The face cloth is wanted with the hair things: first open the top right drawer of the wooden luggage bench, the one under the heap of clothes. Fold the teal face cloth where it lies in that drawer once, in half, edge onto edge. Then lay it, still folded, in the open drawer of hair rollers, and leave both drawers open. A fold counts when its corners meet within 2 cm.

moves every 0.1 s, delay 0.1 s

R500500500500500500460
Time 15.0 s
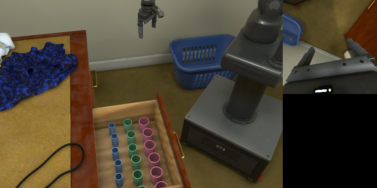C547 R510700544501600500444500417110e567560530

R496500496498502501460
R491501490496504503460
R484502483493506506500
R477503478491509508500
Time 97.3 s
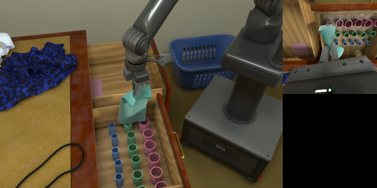C547 R498686420500600500541500409010e560572478

R502518481500503500500
R503518480500503500500
R503519478500504500500
R503521475500504501500
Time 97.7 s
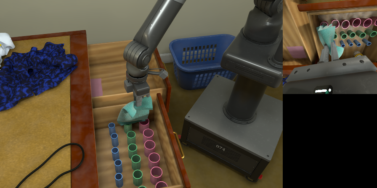C547 R499694413500600501537501407010e558578472

R503522474500505501500
R504521474499505500500
R503520474499504500500
R503520474500504500500
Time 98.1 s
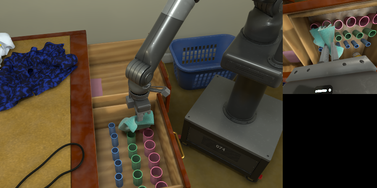C547 R501703402500600501531501405010e557587463

R503519477500504500500
R502515481499503501500
R501508489499502501500
hold
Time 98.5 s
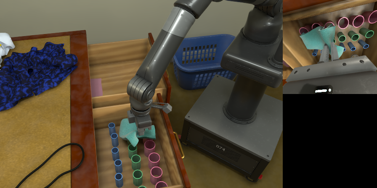C547 R502711393500600501526501403010e557596456

hold
hold
hold
hold
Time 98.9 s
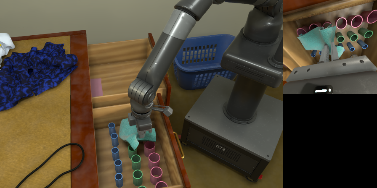C547 R502711392499600500525500403010e557596455

hold
hold
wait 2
R500502494500501500500
R501504488500502499500
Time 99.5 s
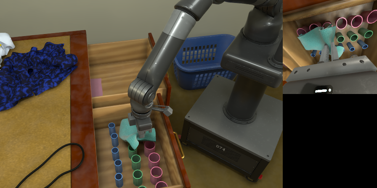C547 R502711391499600500525500403010e557596455

R502506485500502499500
R502506485
R503506486500502500500
R502505488
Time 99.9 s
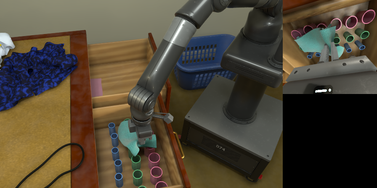C547 R503714386500600500523500403010e557601451

R501502492499501500500
hold
hold
hold
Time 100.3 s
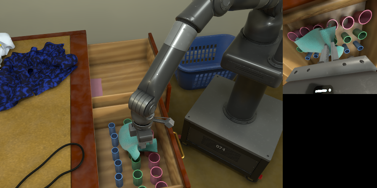C547 R503715383500600500522500402010e558604449

hold
hold
hold
hold
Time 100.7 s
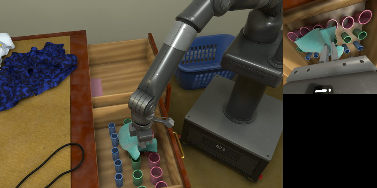C547 R503715383500600500522500402010e558604449

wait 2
R501501497
R501503493
R502504491
R502503491
R502503492
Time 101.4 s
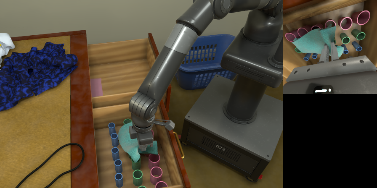C547 R504716380501600500522500402010e558606448

R502504492
hold
R501500498
hold
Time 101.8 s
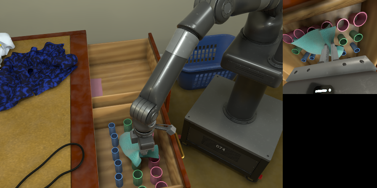C547 R505718377500600500522500402010e559609446

hold
hold
hold
hold
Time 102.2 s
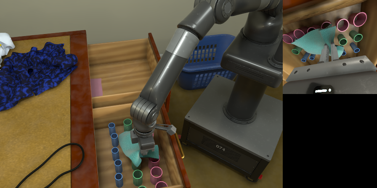C547 R505718377500600500522500402010e559608446

hold
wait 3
R499492505500499501500
R499484511500497501500
R498478515500496500500
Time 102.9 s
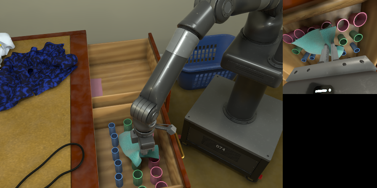C547 R505717378500600500522500403010e559607446

R499478516500496499500
R498478517500496500500
R498479517501495500500
R498479518501495500500
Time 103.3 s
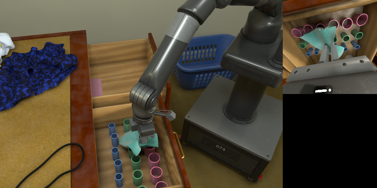C547 R504707384499600500528500404010e559597452

R498480519500495500500
R498481517500495500500
R498483514500495500500e498487515
R500485508500496500500
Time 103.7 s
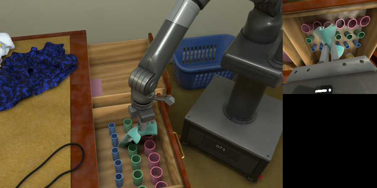C547 R503699392499600500535500406010e559588458

R500487506500497499500
R500487502500497499500
R499489502
R500493501500499500500
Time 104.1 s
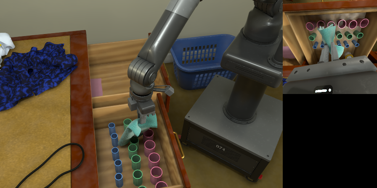C547 R503694395500600500540500408010e559584462

hold
hold
hold
hold
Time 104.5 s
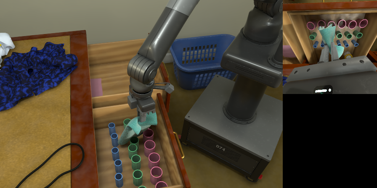C547 R503691395500600500541500409010e559583463

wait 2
R500492502
R501485504501500499500
R502481505501501498500
R502483505501501498500
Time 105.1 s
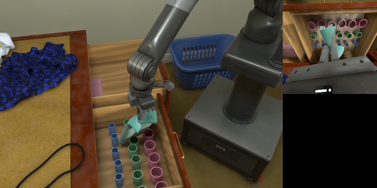C547 R503688396500600500541500409010e560582463

R501481506501501498500
R501480507501500498500
R501479510501501497500
R501480513502501496500
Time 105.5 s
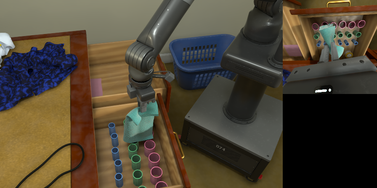C547 R503680398503600502540500408010e561578466

R499485518502502496500
R497492523502502496500
R496498526501501497500
R496502526501501497500
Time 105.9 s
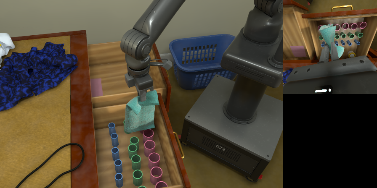C547 R503674404508600504538501408010e561575470

R496504527501501497500
R496504527501501498500
R497504524501502498500
R497503519
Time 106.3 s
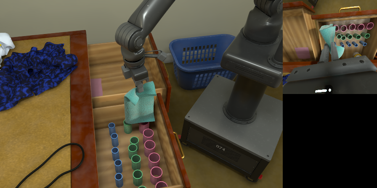C547 R501675417512599505537500407010e560573476

R498502512
R499500504
hold
hold
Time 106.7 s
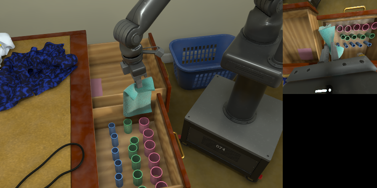C547 R500676423514599506535500406010e559572479

hold
hold
R500500500500500499500
hold
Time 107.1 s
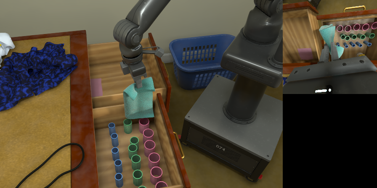C547 R500676422514599506535500406010e559572479

hold
R501499500
hold
hold
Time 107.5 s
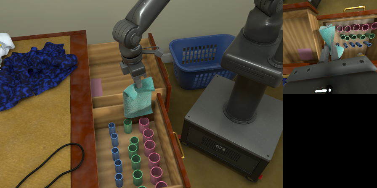C547 R500676422514599506535500407010e559573479

hold
hold
hold
hold
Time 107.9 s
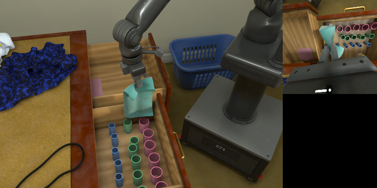C547 R500676422514599506535500407010e559573479

hold
hold
hold
hold
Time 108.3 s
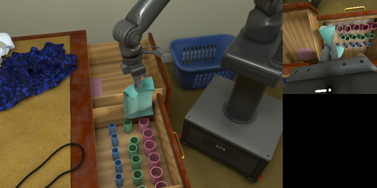C547 R500676422514599506535500407010e559573479

hold
hold
hold
hold
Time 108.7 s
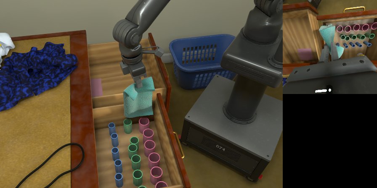C547 R500676422514599506535500407010e559573479

hold
hold
hold
hold
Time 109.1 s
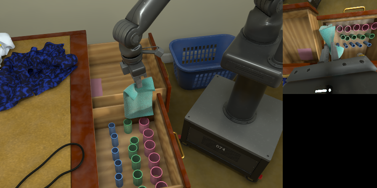C547 R500676422514599506535500407010e559573479

hold
hold
hold
hold
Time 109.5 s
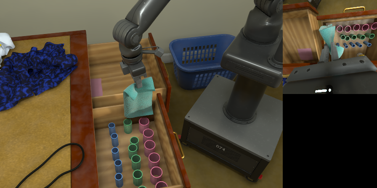C547 R500676422514599506535500407010e559573479

hold
hold
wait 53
R499501496504501502500
R499503493508501503500
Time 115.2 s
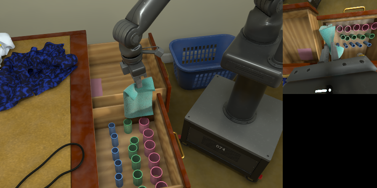C547 R500676422514599506535500407010e559573479

R499504490511501503500
R498503491512501504500
R498503490512501504500
R498503490511501504500
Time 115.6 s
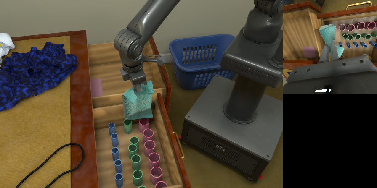C547 R499678419510598519534515407009e560577469

R498504491512501504500
R499503490512501504500
R499503491510501504500
R499502493509501503500
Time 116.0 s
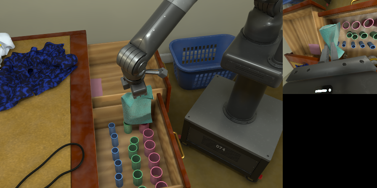C547 R499679415505593536531533411008e562584458

R500501496
R500500499502500501500
hold
hold
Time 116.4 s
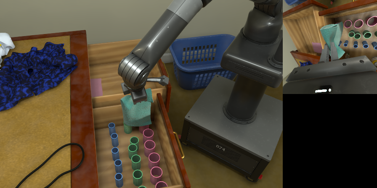C547 R498680413503590543529540413008e563588454

hold
hold
hold
hold
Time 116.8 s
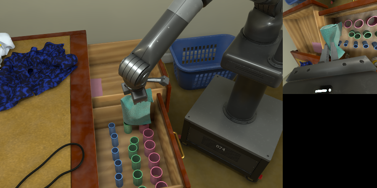C547 R498680413502590543529541413008e563588453

hold
hold
hold
hold
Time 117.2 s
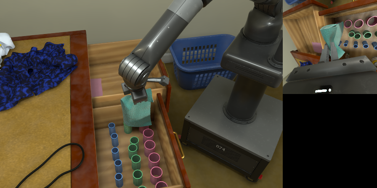C547 R498680413502590543529540413008e563588453

hold
hold
hold
hold
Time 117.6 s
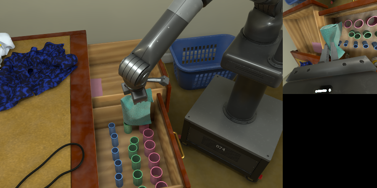C547 R498680413502590543529540413008e563588453

hold
hold
hold
hold
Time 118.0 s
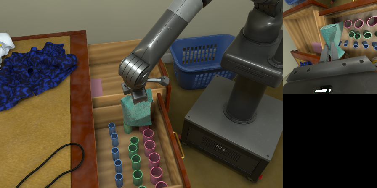C547 R498680413502590543530540413008e563588453

hold
hold
hold
hold
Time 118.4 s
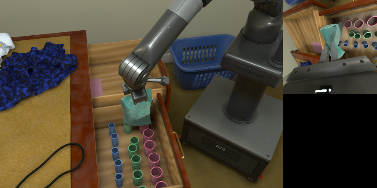C547 R498680413502590543530540413008e563588453

hold
hold
R498500506
R497501513
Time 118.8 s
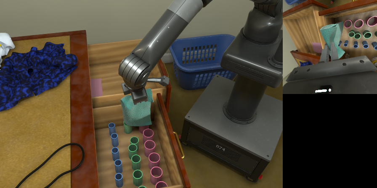C547 R498680413502590543530540413008e563588453

R496500517
R497500517499501500500
R497502515
R498505510499500500500
